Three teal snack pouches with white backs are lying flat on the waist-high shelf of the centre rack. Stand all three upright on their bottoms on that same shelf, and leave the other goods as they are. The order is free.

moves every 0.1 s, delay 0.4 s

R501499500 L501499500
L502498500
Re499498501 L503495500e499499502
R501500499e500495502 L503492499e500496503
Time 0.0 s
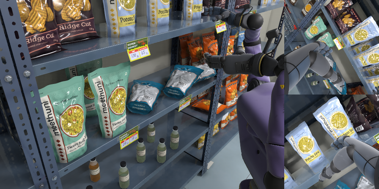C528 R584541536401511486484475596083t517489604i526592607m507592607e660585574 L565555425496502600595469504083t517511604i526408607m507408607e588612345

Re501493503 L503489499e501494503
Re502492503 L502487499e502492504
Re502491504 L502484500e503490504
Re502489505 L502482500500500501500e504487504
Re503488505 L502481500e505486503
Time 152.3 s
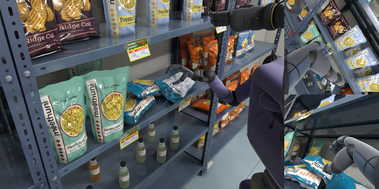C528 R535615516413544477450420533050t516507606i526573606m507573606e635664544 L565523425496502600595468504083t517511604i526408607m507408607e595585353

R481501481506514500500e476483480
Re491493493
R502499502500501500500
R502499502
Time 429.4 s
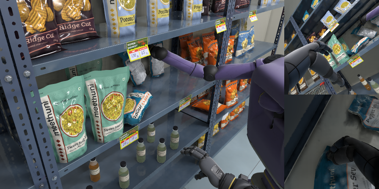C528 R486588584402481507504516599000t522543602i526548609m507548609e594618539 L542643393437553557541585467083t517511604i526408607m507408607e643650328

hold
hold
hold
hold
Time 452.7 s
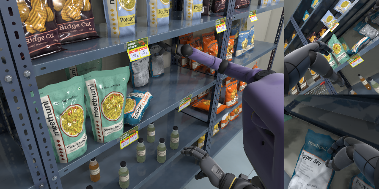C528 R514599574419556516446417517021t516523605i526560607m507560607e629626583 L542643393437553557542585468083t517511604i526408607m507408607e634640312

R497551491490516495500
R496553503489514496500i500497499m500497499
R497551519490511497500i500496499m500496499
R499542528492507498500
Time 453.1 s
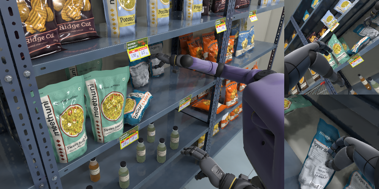C528 R514616562434565537437425518022t516523605i526560607m507560607e621630579 L542643393437553557542585468083t517511604i526408607m507408607e634640312

R501525524i500497500m500497500
R500511513e501500501
R499503507498502500500i500500501m500500501e498498500
Ri500501501m500501501
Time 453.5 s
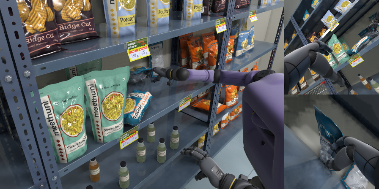C528 R513637563444573539438432539019t516523605i526557606m507557606e617639575 L542643393437553557542585468083t517511604i526408607m507408607e634640312

R499501506i500502501m500502501
Ri500502500
Ri500502500m500502500
Ri500502500m500502500
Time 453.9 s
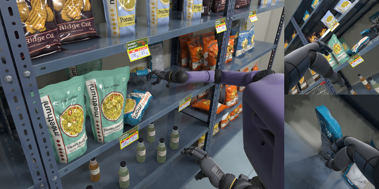C528 R513641566444573539439432541017t516523605i526555606m507555606e619639576 L542643393437553557542585468083t517511604i526408607m507408607e634640312

Ri500502500m500502500
hold
hold
Ri500501500
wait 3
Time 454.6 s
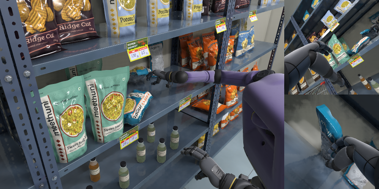C528 R513641567444573539439432541020t516523605i526558607m507558607e619639576 L542643393437553557542585468083t517511604i526408607m507408607e634640312

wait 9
Ri500499500m500499500
hold
hold
hold
Ri500501500
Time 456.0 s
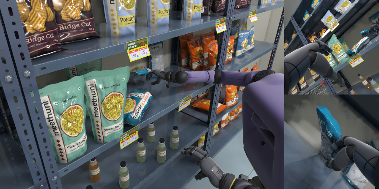C528 R513641567444573539439432541020t516523605i526558607m507558607e619639576 L542643393437553557542585468083t517511604i526408607m507408607e634640312

R500501506499501499500m500501500
hold
hold
Ri500501500
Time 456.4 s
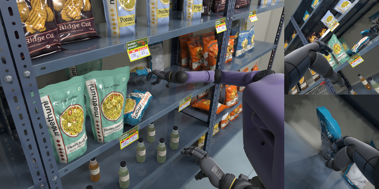C528 R513641567444573539439432541019t516523605i526557606m507557606e619639576 L542643393437553557542585468083t517511604i526408607m507408607e634640312

hold
hold
Rm500501500
hold
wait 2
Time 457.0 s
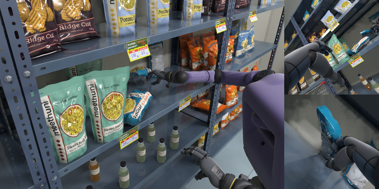C528 R513641567444573539439432541019t516523605i526558606m507558606e619639576 L542643393437553557542585468083t517511604i526408607m507408607e634640312

hold
hold
Ri500501501
hold
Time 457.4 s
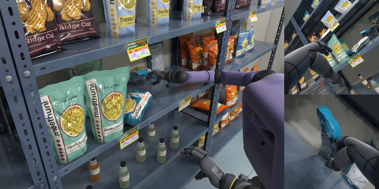C528 R513641567444573539439432541019t516523605i526558606m507558606e619639576 L542643393437553557542585468083t517511604i526408607m507408607e634640312

Rm500501501
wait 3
R502500502
R505501499
R509502497
R511503495
R513505491m500500499
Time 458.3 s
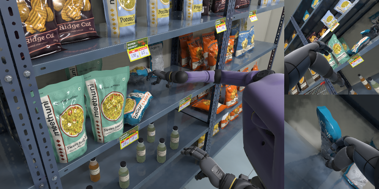C528 R513641567444573539439432541020t516523605i526558607m507558607e619639576 L542643393437553557542585468083t517511604i526408607m507408607e634640312

R514506489i500500499
R515505488
R516504487
R516502486
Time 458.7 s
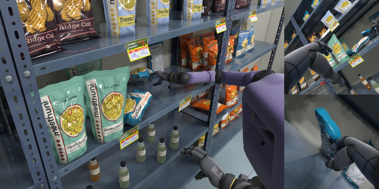C528 R516642564445574539439432541020t516523605i526558607m507558607e620640576 L542643393437553557542585468083t517511604i526408607m507408607e634640312

R516500487
R514499488
R511498490
R507498494499500500500
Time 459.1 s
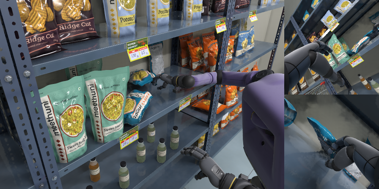C528 R523645558445574539439433541019t516523605i526558606m507558606e622641577 L542643393437553557542585468083t517511604i526408607m507408607e634640312

R503498498i500500501
Rm500499501
hold
Rm500499500
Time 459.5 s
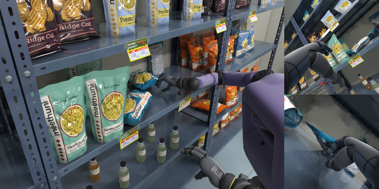C528 R528646553445574539439433542020t516523605i526558606m507558606e623642577 L542643393437553557542585468083t517511604i526408607m507408607e634640312

hold
hold
Ri500500499
hold
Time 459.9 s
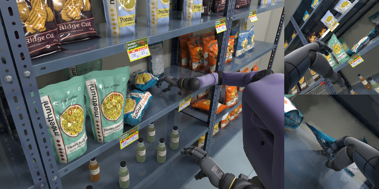C528 R529646552445574538439433542020t516523605i526558607m507558607e623642577 L542643393437553557542585468083t517511604i526408607m507408607e634640312

Rm500499499
hold
hold
Rm500501500
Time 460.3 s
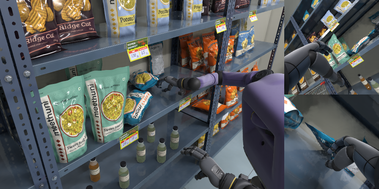C528 R529646552445574538439433542019t516523605i526558607m507558607e623642577 L542643393437553557542585468083t517511604i526408607m507408607e634640312

hold
hold
hold
hold
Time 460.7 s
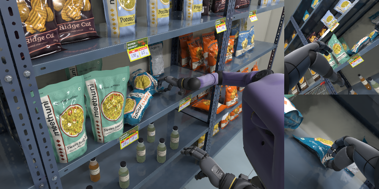C528 R529646552445574538439433542019t516523605i526558606m507558606e623642577 L542643393437553557542585468083t517511604i526408607m507408607e634640312

R509495491501502501500t500493500i500506500m500506500
R516492482502504503500t500492500i500508500m500508500e491503494
R514493475503506505500
R508495472504508505500
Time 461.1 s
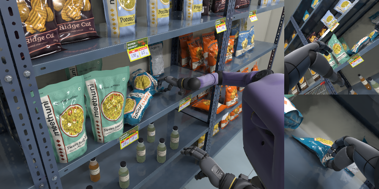C528 R529646552445574538439433542020t516523605i526558606m507558606e623642577 L542643393437553557542585468083t517511604i526408607m507408607e634640312

R500498471504508505500
R493499473504508505500
R492500479503506504500
R494500487502503502500
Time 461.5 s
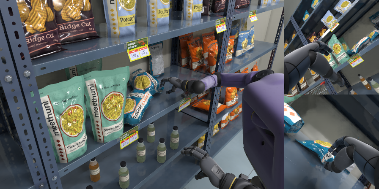C528 R533644544445570544445429544034t516516605i526565606m507565606e619644574 L542642393437553557542585468083t517511604i526408607m507408607e634640312

R498499495501501501500
hold
hold
hold
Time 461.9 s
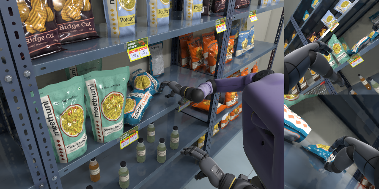C528 R531644534446565553454424546035t516515605i526566606m507566606e608650563 L542643393437553557542585468083t517511604i526408607m507408607e634640312

hold
R500499500
R500499501
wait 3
R493499510497500497500t500494500i500505500m500505500e500494503
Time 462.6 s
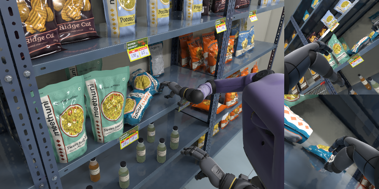C528 R530644533446564554454423545035t516515605i526566606m507566606e606650561 L542643393437553557542585468083t517511604i526408607m507408607e634640312

R486501521493500493500
R483504526492500492500
R483507526492500492500
R485506522494500494500
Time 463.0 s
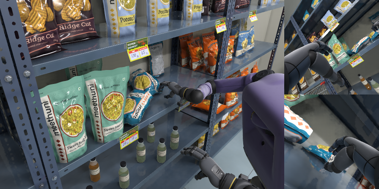C528 R529645533446565554454424546035t516515605i526566606m507566606e606650561 L542643393437553557542585468083t517511604i526408607m507408607e634640312

R488503517496500496500
R491500512
R494499509
R497499505
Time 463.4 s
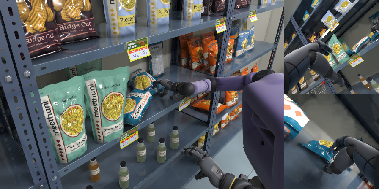C528 R522647544454577545446436554046t516510605i526571606m507571606e608648564 L542643393437553557542585468083t517511604i526408607m507408607e634640312

hold
Rt501500500
Ri500500501
hold
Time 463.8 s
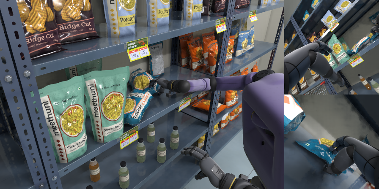C528 R518648549456579543444438556046t516509605i526571606m507571606e608647565 L542643393437553557542585468083t517511604i526408607m507408607e634640312

R501499501i500501501
hold
hold
hold
hold
hold
hold
hold
hold
hold
hold
hold
hold
hold
hold
Ri500502500
hold
hold
Ri500502501
hold
Ri500501501
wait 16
R500500501t500506500i500495500m500495500
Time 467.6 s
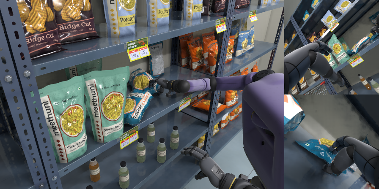C528 R518648549456579544444438555046t517510605i526571607m507571607e608647565 L542643393437553557542585468083t517511604i526408607m507408607e634640312

R499500502
R499501503i500495500m500495500
R499501503500500501500t500504500i500495500m500495500
R499501503i500495500m500495500
R498501503501500501500t500503500i500495500m500495500
R498501502t500504500i500495500m500495500
R499502502i500495500m500495500
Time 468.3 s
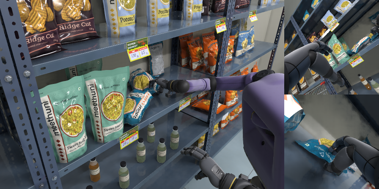C528 R517648550456578544444438555036t517514605i526566607m507566607e608647565 L542643393437553557542585468083t517511604i526408607m507408607e634640312

R499502503t499504500i500495500m500495500
R499502503t499504500i500495500m500495500
R499502503501500500500t500504500i500495500m500495500
R498501503t500504500i500495500m500495500
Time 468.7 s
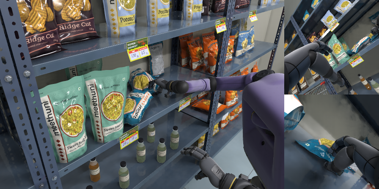C528 R516649550455577544445437555027t517517605i526560606m507560606e608647565 L542643393437553557542585468083t517511604i526408607m507408607e634640312

R498501503500500501500t500505500i500495500m500495500
R499502503500500501500t500505500i500495500m500495500
R500502501t500505500i500495500m500495500
R501502500t500506500i500499500m500494500
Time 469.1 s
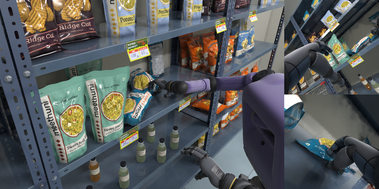C528 R515650551455577545445436554019t517521606i526555607m507555607e608647565 L542643393437553557542585468083t517511604i526408607m507408607e634640312

R502502499501500500500t500506500m500494500
Rt500507499m500493499
R502501500t500507499
R502500500500500500500t500507500m500492499
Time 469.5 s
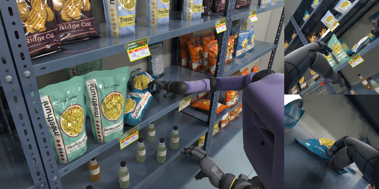C528 R515650552454576545446435554012t517524606i526551607m507551607e608648564 L542643393437553557542585468083t517511604i526408607m507408607e634640312

R501498500
R501496500t500502500e498496501
R502492500t500501499m500493499
R502487500t501515495i500491496m500494497
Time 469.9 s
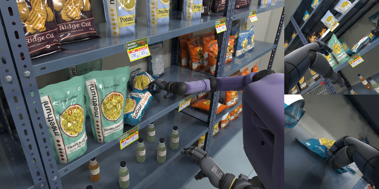C528 R515650552454575546447434553008t516528606i526551608m507551608e608648564 L542643393437553557542585468083t517511604i526408607m507408607e634640312

R503479498502500503500t502524491i500485493m500491496
R503475497504500504500t504530486i500482489m500489494
R502482499503500503500i500481489
R502491500t503524488
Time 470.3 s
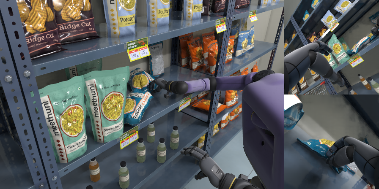C528 R516648551454576546447435554004t517529606i526548607m507548607e608647565 L542643393437553557542585468083t517511604i526408607m507408607e634640312

Ri500477487
R501498500t502520490
Rt502517492
hold
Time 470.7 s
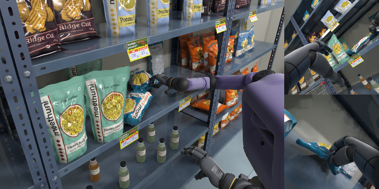C528 R516641551451572549449431551000t518539603i526552609m507552609e607645565 L542643393437553557542585468083t517511604i526408607m507408607e634640312

hold
hold
Rt502520490
hold
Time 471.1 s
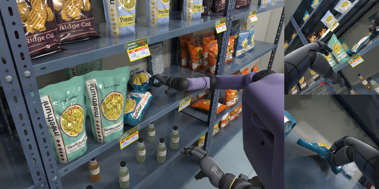C528 R516641551451572549449430551000t518542602i526554609m507554609e607645565 L542643393437553557542585468083t517511604i526408607m507408607e634640312

hold
Rt503516492
R501497500t503510496
R501493501t502507497
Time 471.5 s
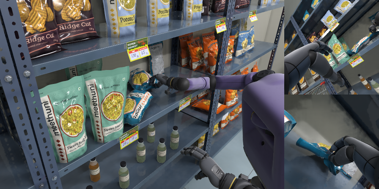C528 R516641551451572549449430551000t516541603i526552609m507552609e607645565 L542643393437553557542585468083t517511604i526408607m507408607e634640312

R501488501501500501500
R501482502t499511494
R500477503502500502500
R500472503502500502500e495488500
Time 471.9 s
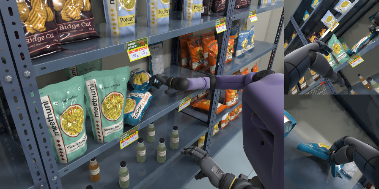C528 R516640551451572549449430551000t520548600i526553609m507553609e607645565 L542643393437553557542585468083t517511604i526408607m507408607e634640312

R500469503502500502500e495486500
R500467504503500503500e495487499
R500467504503500503500
R499469504503500503500
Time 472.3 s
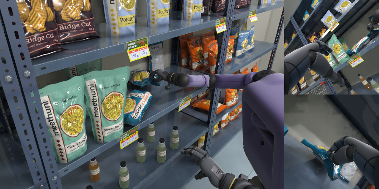C528 R516632551449570550451428549000t521547600i526552609m507552609e606642565 L542643393437553557542585468083t517511604i526408607m507408607e634640312

R499470504503500503500
R498471505503500503500
R497472507503500503500
R495473509503500504500
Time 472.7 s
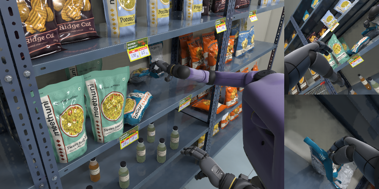C528 R515619553447566553453425546000t521547600i526552609m507552609e604637565 L542643393437553557542585468083t517511604i526408607m507408607e635640312

R493474511503500504500
R492476512503500504500e496489499
R491477513503500504500e497489499
R490480514504500504500
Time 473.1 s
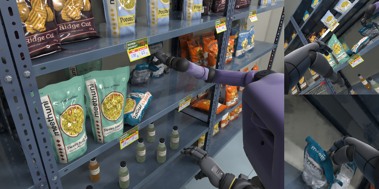C528 R513607556444561556456421543000t521546601i526551609m507551609e603633565 L542643393437553557542585468083t517511604i526408607m507408607e635640312

R489481515504500504500
R487483517503500503500
R486485518503500503500
R486487517503500503500
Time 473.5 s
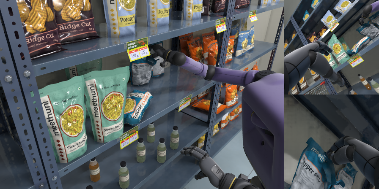C528 R509598562441556559461417539000t521545601i526550608m507550608e601628565 L542642393437553557542585468083t517511604i526408607m507408607e634640312

R487489516502500503500
R488490515m500488494
R489492514501500501500t502515492
R490493513
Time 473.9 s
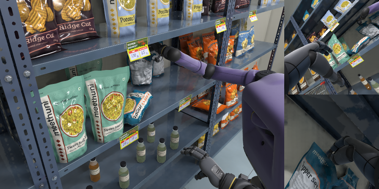C528 R502592570439550561465413535000t521544602i526549608m507549608e600625563 L542643393437553557542585468083t517511604i526408607m507408607e635640312

R491493511501500501500
R494494508t502516491
R497496505
hold
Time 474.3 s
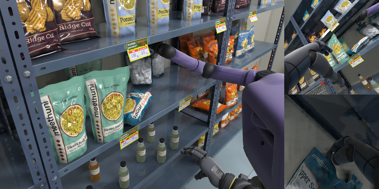C528 R496589577438548562466412534000t518544602i526546607m507546607e598623561 L542643393437553557542585468083t517511604i526408607m507408607e635640312

hold
hold
hold
R502497500
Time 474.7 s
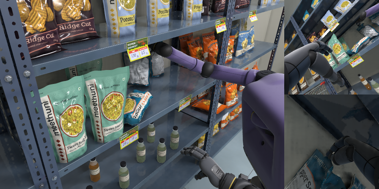C528 R493588580438547562467412534000t518543603i526546607m507546607e596621559 L542643393437553557542585468083t517511604i526408607m507408607e635640312

hold
R502497499
Rt503518490
hold
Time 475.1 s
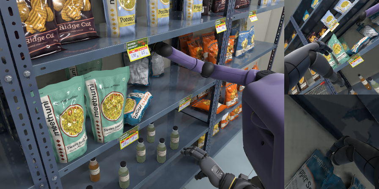C528 R493588580438547562467412534000t517543603i526545606m507545606e596621559 L542643393437553557542585468083t517511604i526408607m507408607e635640312

hold
hold
hold
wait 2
Ri500484490
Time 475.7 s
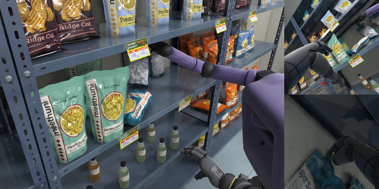C528 R493587580438547562467412534000t517542603i526545606m507545606e596621559 L542643393437553557542585468083t517511604i526408607m507408607e635640312

hold
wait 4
Rm500492496
hold
hold
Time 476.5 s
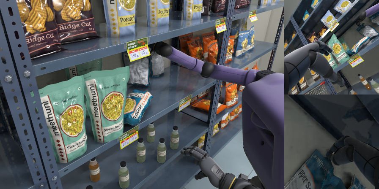C528 R493587580438547562467412534000t517542603i526544606m507544606e596621559 L542643393437553557542585468083t517511604i526408607m507408607e635640312

hold
hold
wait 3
Rt503520489
hold
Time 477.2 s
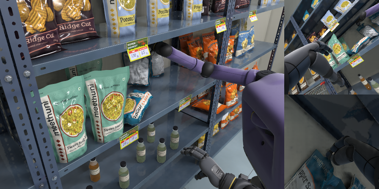C528 R493587580438547562467412534000t517541603i526543606m507543606e596621559 L542643393437553557542585468083t517511604i526408607m507408607e635640312

hold
hold
hold
hold
hold
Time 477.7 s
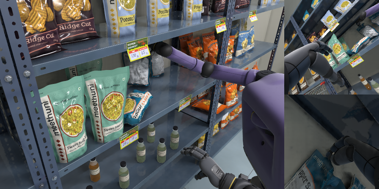C528 R493587580438547562467412534000t517541604i526543606m507543606e596621559 L542643393437553557542585468083t517511604i526408607m507408607e635640312

Ri500485491
hold
hold
Rm500493496
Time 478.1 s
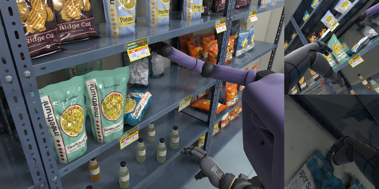C528 R493587580438547562467412534000t517541604i526543606m507543606e596621559 L542643393437553557542585468083t517511604i526408607m507408607e635640312

hold
hold
hold
hold
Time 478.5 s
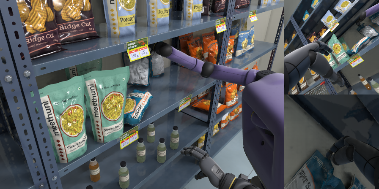C528 R493587580438547562467412534000t517541604i526542605m507542605e596621559 L542643393437553557542585468083t517511604i526408607m507408607e635640312

hold
hold
Rt503521489
hold
hold
